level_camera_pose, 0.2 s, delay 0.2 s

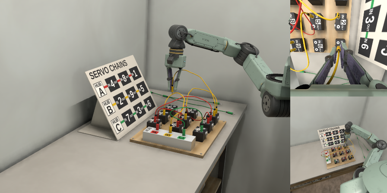R 144 447 1571, -4 99 -9, -91 0 41, 9. Base. Camera 604, 1 30 95, 100 -3 0
R536612643496599491409500541009 B500500500

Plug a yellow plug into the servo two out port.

R532624635493598484409500541005
